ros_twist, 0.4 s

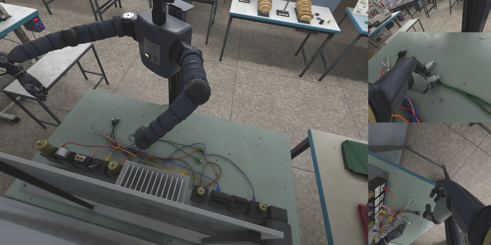R 657 -242 154, -24 91 -34, 9 -33 -94, 10, tips 18 29 107, 18 65 108, 6 43 74, -10 41 66, -22 40 59. L 416 256 19, -25 6 -97, 23 97 0, 4, tips 13 -34 125, 16 -60 126, 7 -45 62, -10 -43 56, -22 -42 50. Base. Camera 684 677 862, -46 -34 -82, -65 76 5

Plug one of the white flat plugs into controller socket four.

right_twist: {linear: {x: 0.000, y: 0.000, z: 0.000}, angular: {x: 0.00, y: 0.00, z: 0.00}}
right_gripper: {position: 0.011}
right_thumb: {thumb_x: 0.000, thumb_y: 0.000, thumb_z: 0.000}
right_index: {index_x: 0.000, index_y: 0.000, index_z: 0.000}
right_middle: {middle_x: 0.000, middle_y: 0.000, middle_z: 0.000}
right_ring: {ring_x: 0.000, ring_y: 0.000, ring_z: 0.000}
right_little: {little_x: 0.000, little_y: 0.000, little_z: 0.000}
left_twist: {linear: {x: 0.000, y: 0.000, z: 0.003}, angular: {x: 0.00, y: 0.00, z: 0.00}}
left_gripper: {position: 0.000}
left_thumb: {thumb_x: 0.000, thumb_y: 0.000, thumb_z: 0.000}
left_index: {index_x: 0.000, index_y: 0.000, index_z: 0.000}
left_middle: {middle_x: 0.000, middle_y: 0.000, middle_z: 0.003}
left_ring: {ring_x: 0.000, ring_y: 0.000, ring_z: 0.000}
left_little: {little_x: -0.001, little_y: 0.000, little_z: 0.003}
cmd_vel: {linear: {x: 0.000, y: 0.000}, angular: {z: 0.000}}
